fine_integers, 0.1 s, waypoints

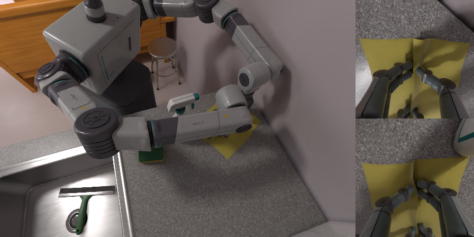R 665 -90 927, 1 -1 -100, -96 27 -2, 5, tips 0 -9 146, 12 13 146, -12 12 146. L 700 32 927, 2 -1 -100, 96 -27 2, 7, tips 0 11 146, 12 -13 146, -12 -13 146. Camera 664 -423 1602, -23 41 -88, 88 47 -1
66522,-9038,92679,-18939,24980,-229,471,0,-900,14555,1152,1325,14607,-1151,1236,14598,69978,3236,92710,24906,18840,235,674,0,1111,14551,1152,-1262,14615,-1152,-1283,14628

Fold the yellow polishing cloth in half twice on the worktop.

66632,-9130,92232,-18997,24928,-91,0,0,-415,14561,1152,975,14716,-1151,899,14709,70047,3254,92258,24923,18842,248,0,0,614,14552,1151,-861,14614,-1151,-891,14628
